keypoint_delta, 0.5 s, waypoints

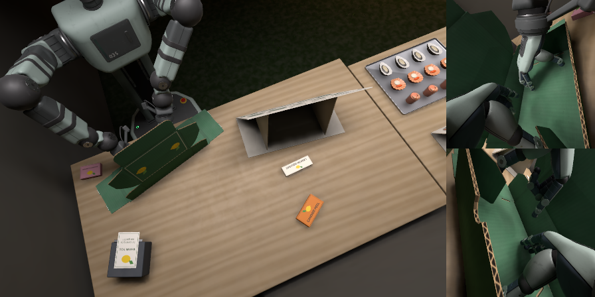R -361 939 307, 4 100 -2, 94 -4 -35, 81, tips 13 -12 102, 18 89 104, 4 90 105, -10 90 103. L -279 883 370, 0 100 0, 11 0 99, 59, tips 14 9 102, 13 -89 104, 5 -37 62, -9 -34 56. Base. Camera 1732, -6 93 36, 100 6 0

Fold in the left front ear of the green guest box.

R499507500507500497494500502t499506501i500499500m501496501r500500500 L513500505497499495499499503t502497501i501500500m500500500r500500500 B500500500
